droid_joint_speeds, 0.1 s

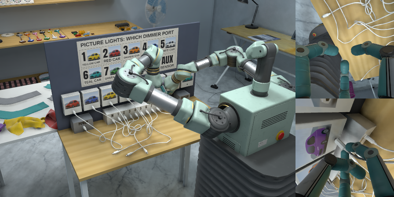R joints 103 9 -110 86 -133 65 81, 658 42 130, 62 18 -76, -78 21 -59, 16, tips 0 29 102, 10 5 147, -7 5 148. L joints 128 50 -109 113 -100 111 28, 421 256 239, 0 0 -100, 100 9 0, 28, tips 0 22 133, 19 -11 133, -19 -11 132. Torso joints 285. Base. Camera -649 927 924, 76 -46 -47, -51 -86 0

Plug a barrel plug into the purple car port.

[0.00, 0.00, 0.01, -0.04, 0.03, -0.01, -0.04, 0.99, 0.000, 0.000, 0.000, 0.000, 0.000, 0.000, 0.000, 0.000, 0.000, 0.00, 0.00, 0.00, 0.00, 0.00, 0.00, 0.00, 0.81, 0.000, 0.000, 0.000, 0.000, 0.000, 0.000, 0.000, 0.000, 0.000, 0.000, 0.000, 0.000, 0.00]
